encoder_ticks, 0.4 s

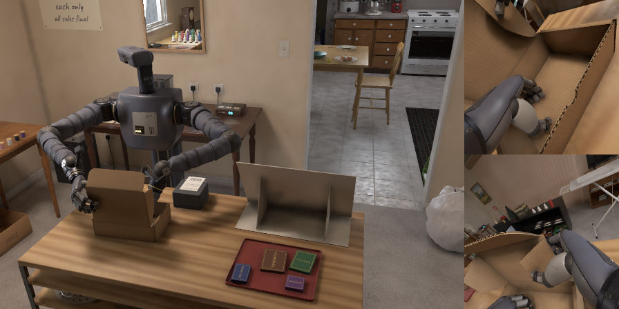R joints 85 23 -89 75 58 -20 104, 710 64 167, 12 90 -42, 99 -13 0, 31, tips 15 20 125, 21 67 125, 4 65 125, -12 70 121, -28 69 109. L joints 83 48 -91 95 71 -49 23, 609 177 17, 1 0 -100, -87 50 -1, 41, tips 13 -18 123, 20 -75 125, 4 -73 125, -12 -76 122, -28 -77 109. Torso joints 650. Base. Camera 1845 808 945, -88 -20 -43, -21 98 -3
3020,2308,1030,2903,2712,1822,3233,31,15,20,125,21,67,125,4,65,125,-12,70,121,-28,69,109,2992,2594,1013,3129,2854,1492,2310,41,13,-18,123,20,-75,125,4,-73,125,-12,-76,122,-28,-77,109,650,0,0,2048

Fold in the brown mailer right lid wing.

3014,2295,1031,2875,2717,1838,3226,24,15,20,125,21,61,125,4,57,125,-12,70,121,-28,59,109,2970,2590,1002,3116,2841,1513,2309,27,15,-23,123,21,-72,125,4,-74,125,-12,-76,121,-27,-78,109,649,0,0,2048
